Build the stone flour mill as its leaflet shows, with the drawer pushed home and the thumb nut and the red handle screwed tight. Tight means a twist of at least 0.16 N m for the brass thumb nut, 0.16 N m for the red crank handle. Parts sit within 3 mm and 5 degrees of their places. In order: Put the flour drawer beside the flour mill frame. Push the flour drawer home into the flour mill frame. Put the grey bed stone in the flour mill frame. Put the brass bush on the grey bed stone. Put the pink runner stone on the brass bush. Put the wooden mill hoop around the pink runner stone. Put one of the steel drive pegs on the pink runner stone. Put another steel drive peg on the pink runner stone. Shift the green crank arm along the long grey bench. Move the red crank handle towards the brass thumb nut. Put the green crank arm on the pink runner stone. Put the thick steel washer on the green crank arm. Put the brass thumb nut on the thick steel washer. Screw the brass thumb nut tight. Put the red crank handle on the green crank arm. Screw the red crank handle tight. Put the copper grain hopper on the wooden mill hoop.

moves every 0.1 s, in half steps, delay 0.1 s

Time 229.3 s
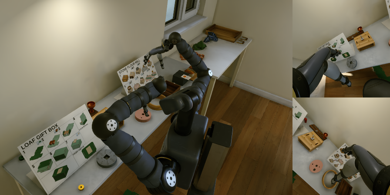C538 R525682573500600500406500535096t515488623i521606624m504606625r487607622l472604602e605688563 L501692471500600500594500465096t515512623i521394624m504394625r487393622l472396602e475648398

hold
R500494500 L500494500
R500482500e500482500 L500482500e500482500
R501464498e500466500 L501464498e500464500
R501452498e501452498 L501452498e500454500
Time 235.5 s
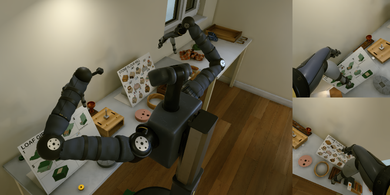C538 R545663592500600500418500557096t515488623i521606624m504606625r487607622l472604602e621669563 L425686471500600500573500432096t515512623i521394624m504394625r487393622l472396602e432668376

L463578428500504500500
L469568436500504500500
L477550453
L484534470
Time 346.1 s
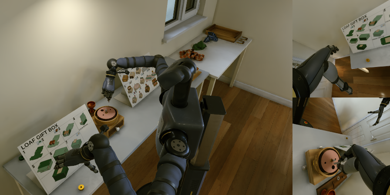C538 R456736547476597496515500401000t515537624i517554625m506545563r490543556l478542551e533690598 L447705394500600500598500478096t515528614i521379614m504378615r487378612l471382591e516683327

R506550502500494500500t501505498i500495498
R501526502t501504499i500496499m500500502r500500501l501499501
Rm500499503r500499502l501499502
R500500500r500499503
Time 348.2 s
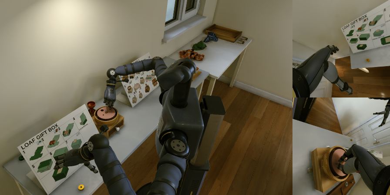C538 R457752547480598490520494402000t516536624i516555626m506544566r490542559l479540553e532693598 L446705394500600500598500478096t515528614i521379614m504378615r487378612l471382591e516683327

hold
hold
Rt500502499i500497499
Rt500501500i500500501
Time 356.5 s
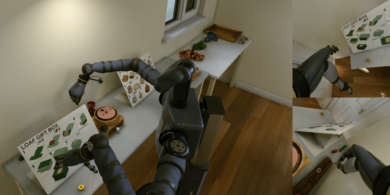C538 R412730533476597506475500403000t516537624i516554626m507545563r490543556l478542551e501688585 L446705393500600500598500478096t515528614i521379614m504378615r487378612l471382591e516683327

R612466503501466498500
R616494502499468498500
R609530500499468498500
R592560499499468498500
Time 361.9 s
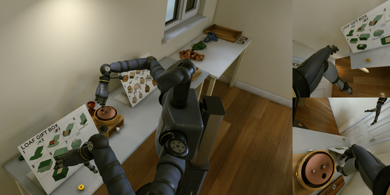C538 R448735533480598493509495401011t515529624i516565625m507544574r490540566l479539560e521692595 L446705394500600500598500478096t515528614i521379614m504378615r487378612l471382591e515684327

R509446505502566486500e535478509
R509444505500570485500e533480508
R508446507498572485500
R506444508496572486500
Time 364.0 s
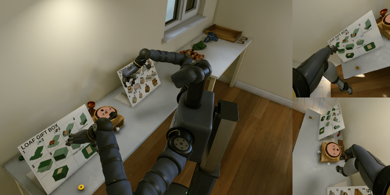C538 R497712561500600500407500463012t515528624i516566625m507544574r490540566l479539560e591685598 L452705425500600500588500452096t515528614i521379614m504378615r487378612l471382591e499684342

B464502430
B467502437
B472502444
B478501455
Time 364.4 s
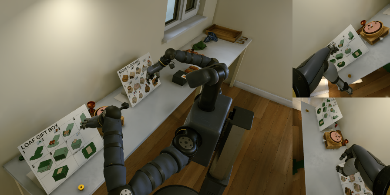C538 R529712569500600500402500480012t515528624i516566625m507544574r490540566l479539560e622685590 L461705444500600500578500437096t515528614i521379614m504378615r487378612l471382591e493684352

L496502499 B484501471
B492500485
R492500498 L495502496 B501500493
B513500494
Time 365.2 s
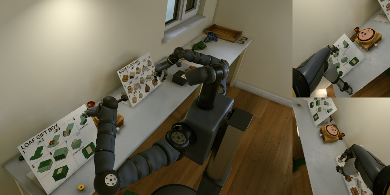C538 R535712581500600501400500492012t515528624i516566625m507544574r490540566l479539560e635685590 L453705465500600500570501428096t515528614i521379614m504378615r487378612l471382591e474684372

B562498470
L499500502 B565498469
B565498469
B562498472
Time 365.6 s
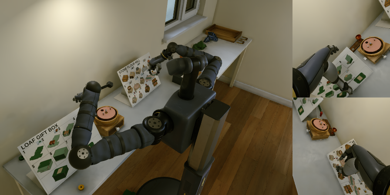C538 R527712599500600500400500500012t515528624i516566625m507544574r490540566l479539560e629685598 L435705490500600500564500423096t515528614i521379614m504378615r487378612l471382591e452684392

B557499474
B549499478
B539499481
R502496494500500500500 L504498495 B528499486
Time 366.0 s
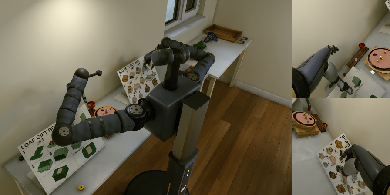C538 R519713620500600500400500508012t515528624i516566625m507544574r490540566l479539560e620685611 L418705519500600500557500418096t515528614i521379614m504378615r487378612l471382591e424684422

R504496495 B516500494
B505500502
B500500509
B499500518
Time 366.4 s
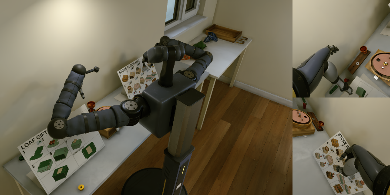C538 R517713623500600500400500509012t515528624i516566625m507544574r490540566l479539560e618685613 L416705522500600500556500417096t515528614i521379614m504378615r487378612l471382591e421684427

B499500527
R495502503 L496502501 B500500536
B500500543
R497500497 L499500496 B500500551
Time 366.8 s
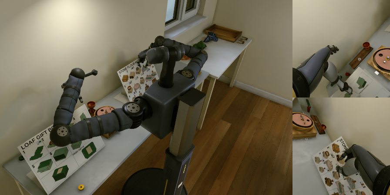C538 R506712619500600500400500500012t515528624i516566625m507544574r490540566l479539560e609685618 L414705510500600500563500423096t515528614i521379614m504378615r487378612l471382591e426684417

B500500557
B500500564
B500500569
B500500574
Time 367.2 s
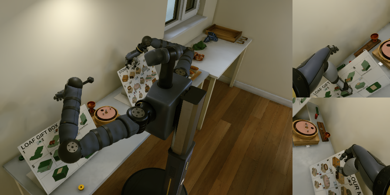C538 R481712608500600500402500480012t515528624i516566625m507544574r490540566l479539560e579685629 L413705483500600500578500437096t515528614i521379614m504378615r487378612l471382591e445684392

B500500578
L501500498 B500500581
R501498498 B500500583
B500500584
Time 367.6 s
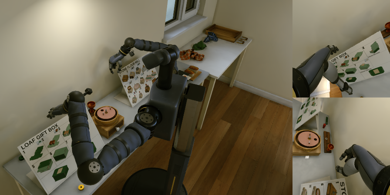C538 R458712592500600500408500460012t515528624i516566625m507544574r490540566l479539560e555685632 L417705455500600500589500454096t515528614i521379614m504378615r487378612l471382591e464684376

B500500584
R500500500 B500500583
B500500581
B500500579
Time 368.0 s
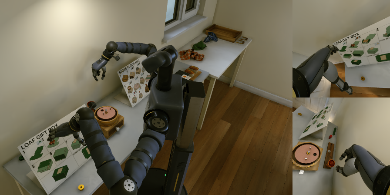C538 R436712567500600500421500439012t515528624i516566625m507544574r490540566l479539560e520685630 L430705425500600500597500477096t515528614i521379614m504378615r487378612l471382591e495684359

B500500575
B500500569
B500500563
B500500557
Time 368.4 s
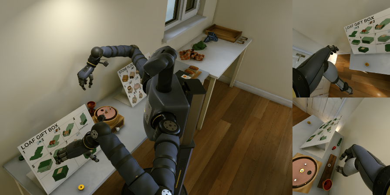C538 R421712539500600500437500422012t515528624i516566625m507544574r490540566l479539560e484685618 L449705399500600500600500501096t515528614i521379614m504378615r487378612l471382591e532684350

R501500502 B500500550
B500500542
L499500502 B500500534
R499500502 B500500526
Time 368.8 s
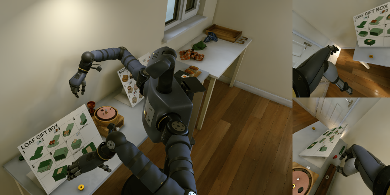C538 R416712522500600500448500415012t515528624i516566625m507544574r490540566l479539560e468685608 L462705387500600500599500514096t515528614i521379614m504378615r487378612l471382591e550684350

B500500517
R501500504 L497500503
hold
L499498502
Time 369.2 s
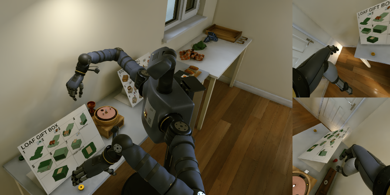C538 R415712518500600500451500413012t515528624i516566625m507544574r490540566l479539560e465685606 L465705385500600500599500517096t515528614i521379614m504378615r487378612l471382591e554684350

hold
hold
hold
R479508506501498502500
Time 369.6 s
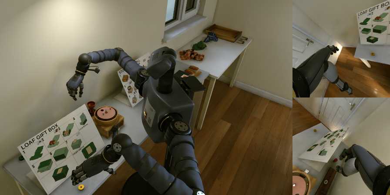C538 R415712519500600500451500413012t515528624i516566625m507544574r490540566l479539560e465685606 L465705385500600500599500517096t515528614i521379614m504378615r487378612l471382591e554684350

R458518514501494502500
R437532521503492503500
R427542521503492505500
R428558516502492507500
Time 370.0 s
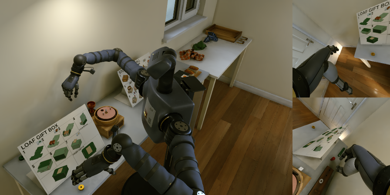C538 R405717522498600502454501411012t515528624i516566625m507544574r490540566l479539560e463686605 L465705385500600500599500517096t515528614i521379614m504378615r487378612l471382591e554684350

R439570508503494509500
R454582501503496509500
R464588493504498507500
R470590489504500507500
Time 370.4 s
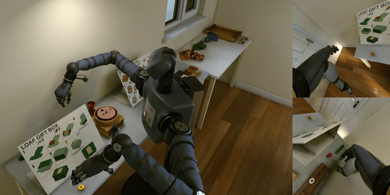C538 R393733523493600504458500409012t515528624i516566625m507544574r490540566l479539560e459689602 L465705385500600500599500517096t515528614i521379614m504378615r487378612l471382591e554684350

R471590487504502507500e480512483
R471586485502504507500
R472578483502506507500
R475574480502508507500
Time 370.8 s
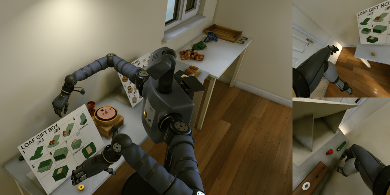C538 R386754520488599507456501410012t515528624i516566625m507544574r490540566l479539560e453694597 L465705385500600500599500517096t515528614i521379614m504378615r487378612l471382591e554684350

R472570475500510506500
R470562470501510504500
R467554465501508504500
R465540458501508502500
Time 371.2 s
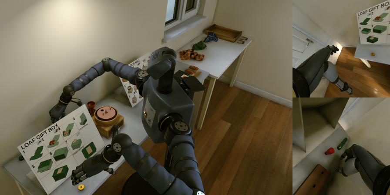C538 R380766515486599508451500413012t515528624i516566625m507544574r490540566l479539560e449698592 L465705385500600500599500517096t515528614i521379614m504378615r487378612l471382591e554684350

R466526454501506502500
R467516452501504502500
R467510450
R465506450500502500500
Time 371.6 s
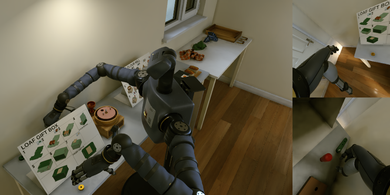C538 R372772504485598510447500415012t515528624i516566625m507544574r490540566l479539560e440702579 L465705385500600500599500517096t515528614i521379614m504378615r487378612l471382591e554684350

R465506450500504500500e473506444
R465506450e473502439
R465504450499502502500
R472504456499502502500
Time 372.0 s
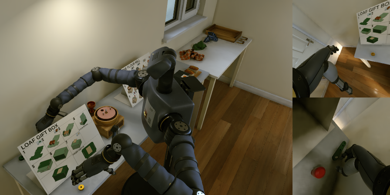C538 R365773494485598510446501416012t515528624i516566625m507544574r490540566l479539560e436703569 L465705385500600500599500517096t515528614i521379614m504378615r487378612l471382591e554684350

R479504466
R487502481
hold
R500500500
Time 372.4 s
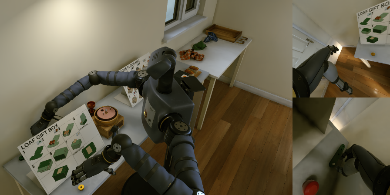C538 R361774488485598510445500416012t515528624i516566625m507544574r490540566l479539560e433705560 L465705385500600500599500517096t515528614i521379614m504378615r487378612l471382591e554684350

hold
hold
hold
R499516502
R499530502
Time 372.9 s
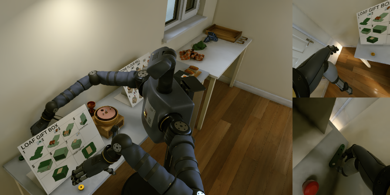C538 R361774488485598510445500416012t515528624i516566625m507544574r490540566l479539560e433705560 L465705385500600500599500517096t515528614i521379614m504378615r487378612l471382591e554684350

R499534502500502500500
R499528502
R500524500
R500520500
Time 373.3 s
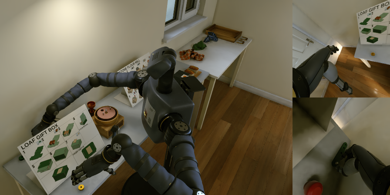C538 R361780489485598510444500417012t515528624i516566625m507544574r490540566l479539560e433708559 L465705385500600500599500517096t515528614i521379614m504378615r487378612l471382591e554684350

R501512498
hold
hold
Rt500504500i500499501
Rt500505500i500498501
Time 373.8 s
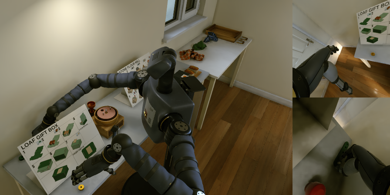C538 R361782489485598510444500417011t515528624i516565625m507544574r490540566l479539560e433710558 L465705385500600500599500517096t515528614i521379614m504378615r487378612l471382591e554684350

Ri500497500
Rt500504500i500495500
Rt499504500i500494500
hold
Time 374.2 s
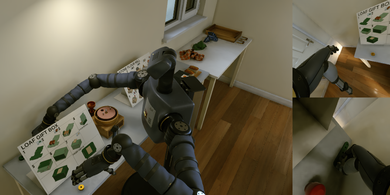C538 R361782488485598510444500417004t515534624i515562626m507544574r490540566l479539560e433710558 L465705385500600500599500517096t515528614i521379614m504378615r487378612l471382591e554684350

Rt500504500i501494500
Rt500499500i501493500
Rt500499500i501493500
Rt500502499i501494499
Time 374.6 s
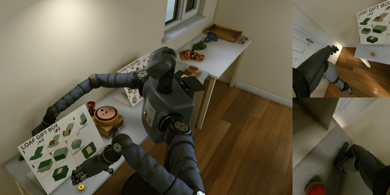C538 R361782488485598510444500417000t515536625i516558626m507544574r490540566l479539560e433710558 L465705385500600500599500517096t515528614i521379614m504378615r487378612l471382591e554684350

Rt501511497i502489496m500500499r500500499l500500499
Rt502519494i503483492m500500497r500500497l501500497
Rt502523491i504478489
Ri504479490m500500497r500500497
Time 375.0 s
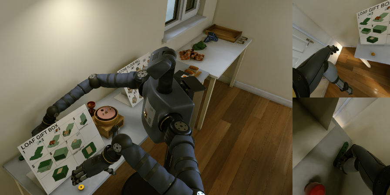C538 R361782488485598510444500417000t515537624i516554626m507544573r490540565l479539559e433710558 L465705385500600500599500517096t515528614i521379614m504378615r487378612l471382591e554684350

Rm500500497r500500497l501500497
Rt503521492m500500497
Rm500500497r500500497
Rm500500497r500500497l500500498
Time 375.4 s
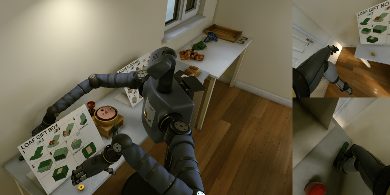C538 R361782489485598510444500417000t515537624i517554625m507544569r490540561l480539555e433710558 L465705385500600500599500517096t515528614i521379614m504378615r487378612l471382591e554684350

R501496502
R501488502m500500497r500501498l500501498
R498480499t503518493i503483492m500500497r500501498
R499474498t502512496i502489496
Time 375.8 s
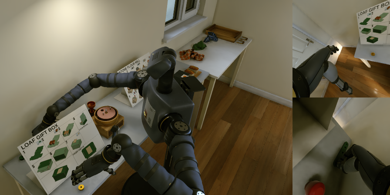C538 R361781489485598510444500417000t515537624i517554625m507544565r491540558l479540553e433709559 L464705385500600500599500517096t515528614i521379614m504378615r487378612l471382591e554684350

R501472498t502510497i501490496m500501498r499501499l500501499
R500474500t501509497r499501499
R500484500t501511497i501487495
Rt502513496i502485494r500501499l500501499
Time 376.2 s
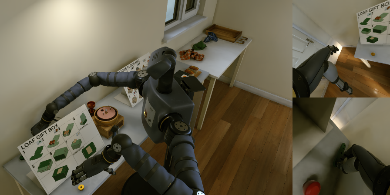C538 R361776489485598510444500417000t515538624i517555626m507545563r490541557l479541551e433707560 L465705385500600500599500517096t515528614i521379614m504378615r487378612l471382591e554684350

Rt503516495i503483493r500502499
R500498500t503518494i503481492
Rt503519492i503478490
Rt502520492i501477489
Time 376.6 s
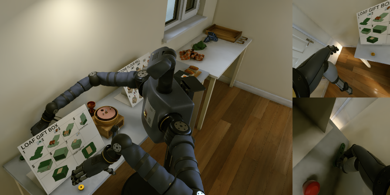C538 R361776489485598510444500417000t515539624i518555626m507545563r490543556l478542551e433707560 L465705385500600500599500517096t515528614i521379614m504378615r487378612l471382591e554684350

Rt504520492
Ri504478490
R502502501
R502512501
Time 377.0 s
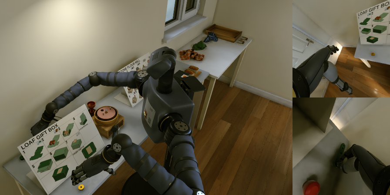C538 R361776489485598510444500417000t515539624i517555626m507545563r490543556l478542551e433707560 L465705385500600500599500517096t515528614i521379614m504378615r487378612l471382591e554684350

R501524502
R499530502e499506491
R500528500t503515494i503483493e499504491
R500516500t501505498i501494498e501506496
